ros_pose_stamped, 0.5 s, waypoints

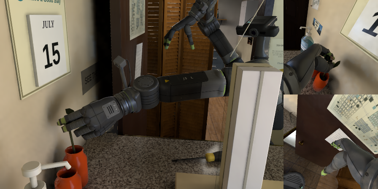R 368 42 1388, 0 0 -100, 100 0 0, 96, tips 15 -12 123, 21 106 124, 4 106 125, -13 107 122, -28 104 102. L 647 652 1264, 89 -2 -46, -10 -99 -14, 2, tips 15 -35 123, 24 -57 125, 6 -48 125, -10 -41 61, -21 -40 55. Camera 387 1175 1522, 13 -94 -31, -99 -13 0
right_pose: {position: {x: 0.3680, y: 0.0419, z: 1.3876}, orientation: {x: 0.707, y: 0.707, z: -0.001, w: 0.001}}
right_gripper: {position: 0.0960}
right_thumb: {thumb_x: 0.0149, thumb_y: -0.0119, thumb_z: 0.1231}
right_index: {index_x: 0.0211, index_y: 0.1056, index_z: 0.1242}
right_middle: {middle_x: 0.0039, middle_y: 0.1062, middle_z: 0.1253}
right_ring: {ring_x: -0.0126, ring_y: 0.1067, ring_z: 0.1216}
right_little: {little_x: -0.0282, little_y: 0.1043, little_z: 0.1022}
left_pose: {position: {x: 0.6472, y: 0.6516, z: 1.2642}, orientation: {x: -0.852, y: 0.078, z: -0.517, w: 0.034}}
left_gripper: {position: 0.0022}
left_thumb: {thumb_x: 0.0151, thumb_y: -0.0353, thumb_z: 0.1235}
left_index: {index_x: 0.0237, index_y: -0.0567, index_z: 0.1253}
left_middle: {middle_x: 0.0057, middle_y: -0.0483, middle_z: 0.1246}
left_ring: {ring_x: -0.0097, ring_y: -0.0407, ring_z: 0.0605}
left_little: {little_x: -0.0214, little_y: -0.0401, little_z: 0.0548}

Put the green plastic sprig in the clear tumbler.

right_pose: {position: {x: 0.3683, y: 0.0417, z: 1.3875}, orientation: {x: 0.707, y: 0.707, z: 0.000, w: 0.001}}
left_pose: {position: {x: 0.6495, y: 0.6532, z: 1.2936}, orientation: {x: -0.852, y: 0.078, z: -0.517, w: 0.034}}
left_gripper: {position: 0.0007}
left_thumb: {thumb_x: 0.0151, thumb_y: -0.0367, thumb_z: 0.1235}
left_index: {index_x: 0.0237, index_y: -0.0557, index_z: 0.1253}
left_middle: {middle_x: 0.0067, middle_y: -0.0483, middle_z: 0.1246}
left_ring: {ring_x: -0.0097, ring_y: -0.0407, ring_z: 0.0615}
left_little: {little_x: -0.0205, little_y: -0.0403, little_z: 0.0554}
